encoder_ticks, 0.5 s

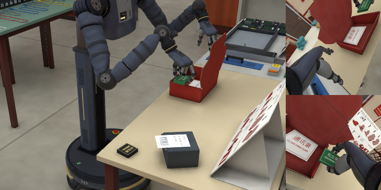R joints 29 20 -35 122 12 -101 40, 500 -113 920, 2 0 -100, 100 2 2, 50, tips 15 14 125, 24 79 125, 6 79 125, -10 42 56, -22 42 50. L joints 14 33 2 126 50 -96 -5, 460 257 942, 0 0 -100, -86 51 0, 96, tips 15 12 123, 24 -106 124, 6 -106 125, -10 -40 66, -21 -39 60. Torso joints 700. Base. Camera 1098 -1535 1624, -44 77 -46, 87 50 1
2374,2278,1652,3433,2181,893,2502,50,15,14,125,24,79,125,6,79,125,-10,42,56,-22,42,50,2205,2426,2066,3476,2613,957,1992,96,15,12,123,24,-106,124,6,-106,125,-10,-40,66,-21,-39,60,700,0,0,2048

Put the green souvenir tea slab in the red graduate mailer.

2512,2150,1444,3297,2142,872,2667,35,16,37,120,23,67,124,6,67,122,-11,42,57,-21,42,50,2203,2426,2067,3476,2613,959,1991,96,15,12,123,24,-106,124,6,-106,125,-10,-40,66,-21,-39,60,701,0,0,2048
